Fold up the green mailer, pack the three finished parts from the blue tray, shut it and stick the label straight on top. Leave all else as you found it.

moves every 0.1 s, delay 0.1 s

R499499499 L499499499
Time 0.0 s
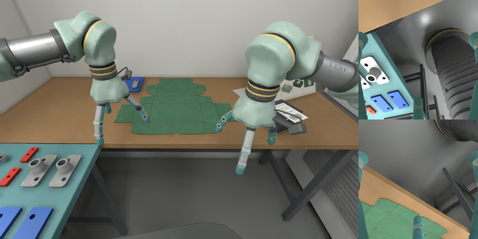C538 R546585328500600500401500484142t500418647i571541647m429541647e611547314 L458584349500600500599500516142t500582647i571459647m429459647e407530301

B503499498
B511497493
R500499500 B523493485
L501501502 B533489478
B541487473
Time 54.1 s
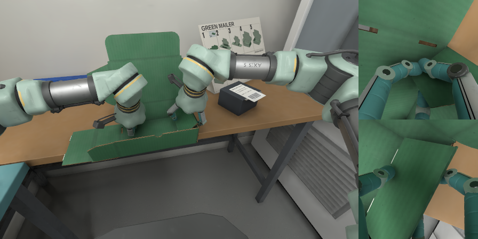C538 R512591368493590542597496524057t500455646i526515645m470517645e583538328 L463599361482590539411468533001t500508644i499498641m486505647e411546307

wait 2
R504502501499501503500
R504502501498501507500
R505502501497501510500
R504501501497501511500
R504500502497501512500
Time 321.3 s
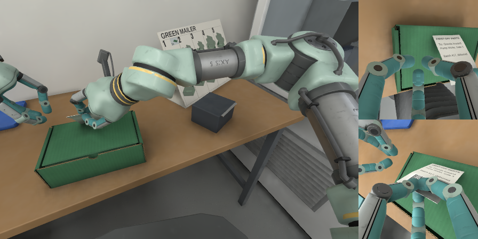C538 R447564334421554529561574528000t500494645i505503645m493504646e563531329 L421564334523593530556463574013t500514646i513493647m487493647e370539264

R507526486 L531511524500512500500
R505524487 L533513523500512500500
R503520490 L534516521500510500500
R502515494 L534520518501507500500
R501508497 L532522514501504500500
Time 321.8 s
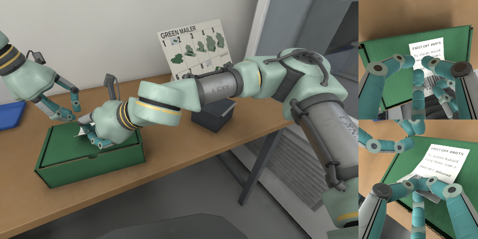C538 R449576329421554529561574528000t500494645i505503645m493504646e563540331 L435570344527593525567463564013t500514646i513493647m487493647e378541278

L528524510
L520523506
L511522503
R501499499 L505518500
Rt500511494i486492491m515491490 L502514499
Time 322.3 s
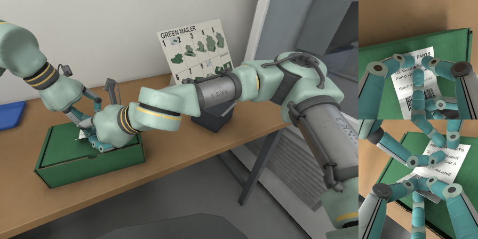C538 R449577328421554529561574528000t500494645i505503645m493504646e562540331 L442579347528593525568462563012t500514646i513494646m488493646e380546283

R500496501t500504498i495497497m505497497e500495499 Li500498501
R499492504t500499500i500501500m499500500 L501509500m499497501
R500489504t500498500i502501500m498501500 Li501494502m498496502
R501488501t500497500i503501500m497501500 Lm498495503
R503490497t500496499i503502499m497502499 Li502492503m498494503
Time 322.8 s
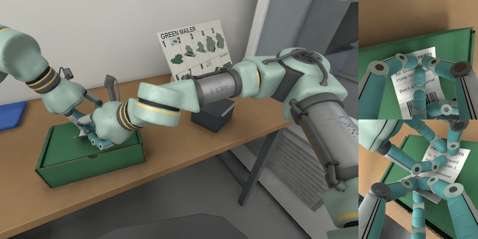C538 R449575330421554529561574528002t500492646i507504646m491506647e562538332 L442580347528592526568462562009t500514646i511497644m489496644e380547283

R503493494t500488500i510506500m489506499 Li502491504m497493504
R503495493t500485501i513508501m484507499 Li503490504m497492504
Rt500487501i512507501m484505498 Li504490504
Rm487502498 Li505489504m497491504
Rm490500498 Li506489505m497490504
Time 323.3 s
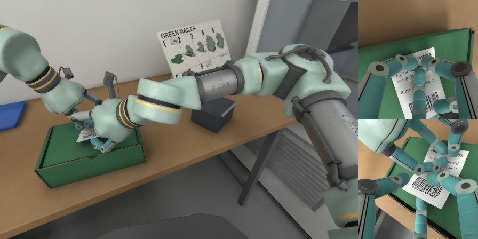C538 R449573329421554530562574528035t500475646i521512646m479519646e563537331 L442580347528592526568462562009t500514646i510496645m488496645e380547283

Rm492498499 Li506489505m497490505
Rm493496499 Li507488505m497490505
Rm495495500 Li508488505m496489505
R502498494m496493500 Li508488505
R504498492m501495501 Li508488505m495488504
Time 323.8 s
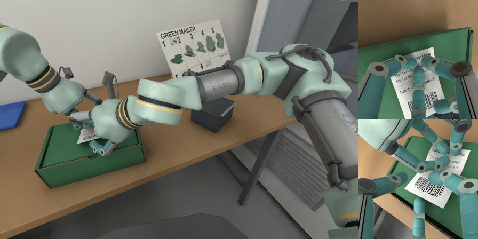C538 R449572328421554529561574528039t500474646i522513646m472516645e562537331 L442580347528592526568461562009t500514646i510494645m489495646e380547283

R505498486m505497501 Li509488505
R506497480500501500500m505499501 Li509487505m494488504
R506496479 Li510487506m493488505
R506496481 Lm493487505
R507492489m501500500
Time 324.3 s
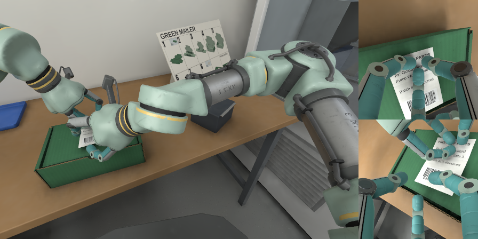C538 R451572322421554530561574528036t500474646i522513646m476513646e562535331 L442580347528592526568461562009t500514646i510494645m489494646e380547283

R509486496 Li511487506m492487505
R518482506 L500506497
R529481515e539490492 L502501494i512486506m492486505
R539482522 L505496487i513486506m491486505
R545483524 L507492479
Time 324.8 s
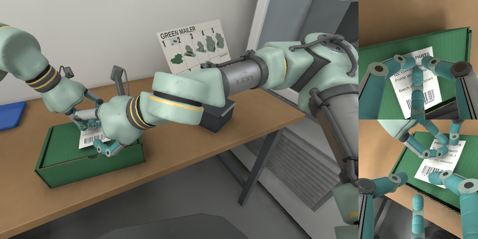C538 R458566323422554530562574527035t500474646i522513646m477513646e568532329 L443579346528592526568462562012t500514646i512492647m489491647e380547283

R548483525 L508497475
R548483525 L508506477499501500500i504492502m495494502
R542484522 L507512482i500496500m499497500
R534487517 L505516487i497498499m500500499
R521491511e522498489 L504516491i493497499m500501500
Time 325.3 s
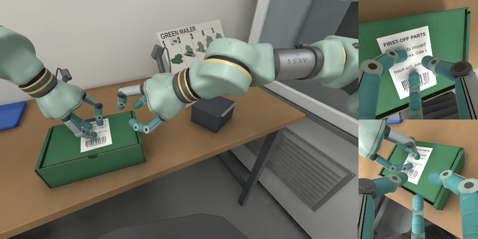C538 R477560333421554530561574528035t500474646i522513646m477513646e591531322 L445578339527592527569462561025t500514646i524489650m486484649e378546281

R511495506 Li491496499m498501500
L503508495i492494500m496500502
L503502493i492493500m495500502
L505496487i493492501m494500503
L508491481i495492501m493501503
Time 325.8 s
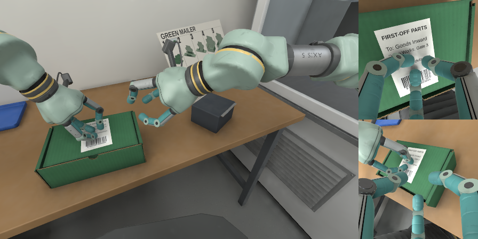C538 R481558335421554530561574527035t500474646i522513646m477513646e597531319 L446580336528593525569463562014t500514646i512491647m488490647e378547280

L508495479m494502502
L507504481i499500500m499503500
L504512486i502505499m503503498
L503513490i503506499
L502511493
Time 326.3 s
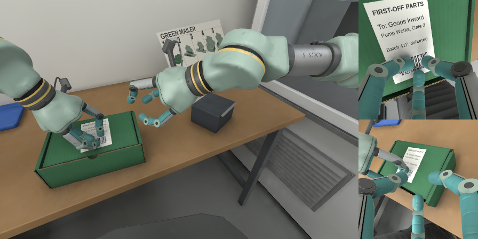C538 R481558335421554530561574527035t500474646i522513646m477513646e597531319 L449581330528593525569462562011t500514646i510494645m487495646e376548279

Li504500501m501498500
L501498498i504497502
L501486498t500503500i506494503m497493502
L491471495t500505500i509491503m493491503
L476457488t500502500i505495502m496496502
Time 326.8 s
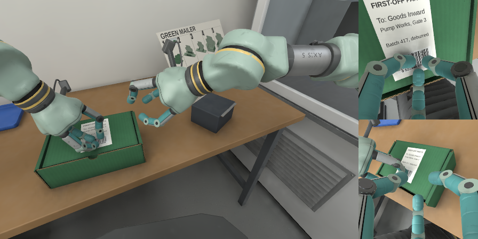C538 R481558335421554530562574527035t500474646i522513646m477513646e597531319 L449579328528593525569463562014t500516646i514493646m488492646e376547278

L459455480t500509500i507495500m491496500
L446461473t500504500i501500500m498500500
L439467471t500510500i506496499m492496499
L437470472i504498500m495498500
L444474476t500509500i508495500m491495500
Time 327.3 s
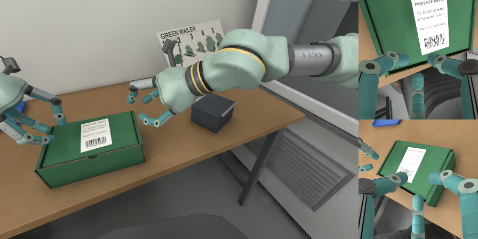C538 R481558335421554530561574527035t500474646i522513646m477513646e598531319 L430564320528593525569462562033t500525646i521488647m479488646e369541264

L456479480t500511500i510494500m489494500
L472486487
L486492493
Lm498499500
hold
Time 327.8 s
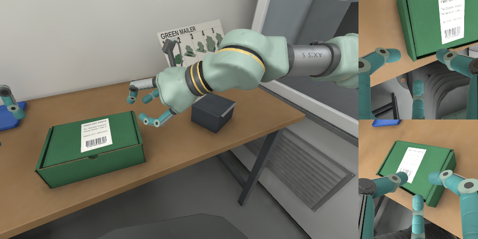C538 R481558335421554530562574527035t500474646i522513646m477513646e598531319 L415557314528593525569462562058t500538647i532481647m468481646e364539251

hold
hold
hold
hold
hold
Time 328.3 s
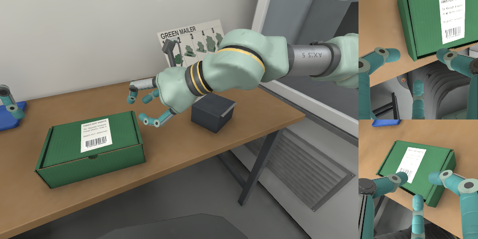C538 R481558335421554530562574527035t500474646i522513646m477513646e598531319 L415557314528593525569463562059t500538647i532481647m468481646e364539251

hold
hold
hold
hold
hold
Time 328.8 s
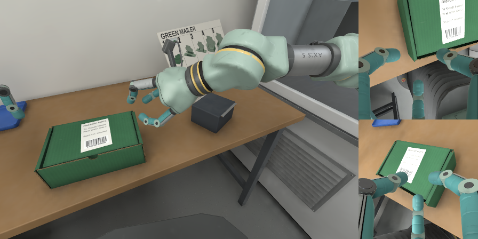C538 R481558335421554530562574527035t500474646i522513646m477513646e598531319 L415557314528593525569463562059t500538647i532481647m468481646e364539251

done
